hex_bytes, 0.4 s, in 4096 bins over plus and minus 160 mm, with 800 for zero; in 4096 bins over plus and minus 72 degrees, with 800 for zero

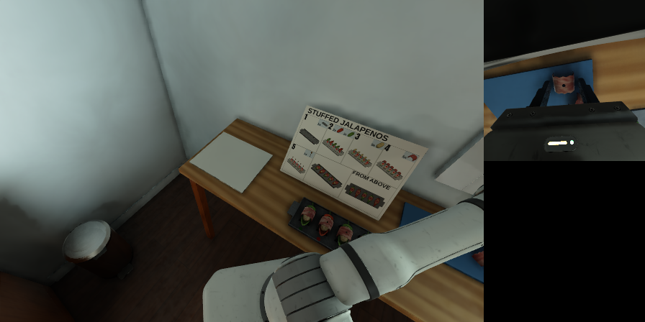R 809 710 286, 0 100 0, 76 0 -65, 55. Base. Head -9 48. Camera 1568, 0 75 66, 100 0 0

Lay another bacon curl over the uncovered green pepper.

7FD7FE885800800800802800800800800800
